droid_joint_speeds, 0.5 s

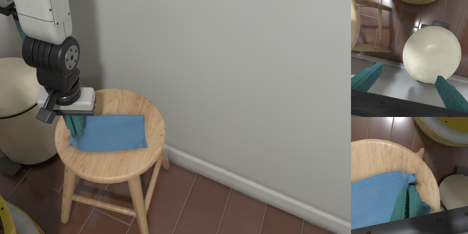R joints 2 85 -11 102 -10 -8 -19, 472 -187 476, 0 0 -100, -43 90 0, 3. L joints -10 75 -7 91 -8 15 16, 591 75 577, 0 0 -100, 0 100 0, 110. Camera 175 -505 1114, 57 14 -81, 38 -92 11

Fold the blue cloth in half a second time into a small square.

[0.04, -0.13, 0.00, 0.09, -0.04, 0.04, -0.02, 0.99, 0.00, 0.00, 0.00, 0.00, 0.00, 0.00, 0.00, 0.00]
